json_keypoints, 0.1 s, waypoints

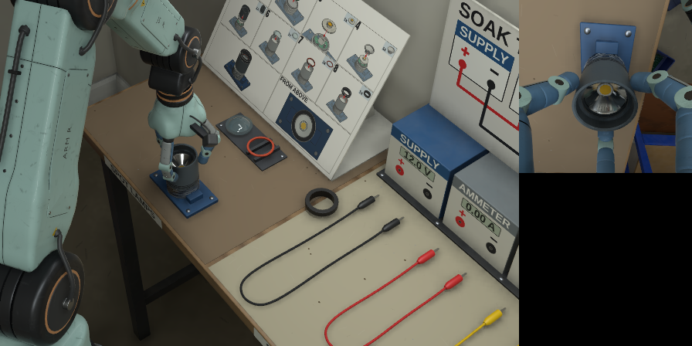R 412 -94 79, 0 0 -100, -33 95 0, 57, tips 0 -37 147, 31 18 147, -32 19 147. Base. Camera -595 -373 1169, 67 9 -73, 14 -99 0
{"arm": {"points": [412.5, -94.1, 198.8, 424.6, -130.6, 78.8, 399.6, -57.5, 78.9], "thumb": [0.0, -36.9, 146.6], "index": [30.9, 17.6, 146.7], "middle": [-32.2, 18.9, 146.8]}, "base": [0.0, 0.0, 0.000]}

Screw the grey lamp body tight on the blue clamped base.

{"arm": {"points": [413.1, -93.8, 199.1, 408.6, -122.9, 79.0, 417.0, -64.3, 79.1], "thumb": [0.0, -24.2, 143.1], "index": [16.3, 9.5, 141.2], "middle": [-17.0, 9.3, 141.3]}, "base": [-0.4, 0.5, 0.000]}
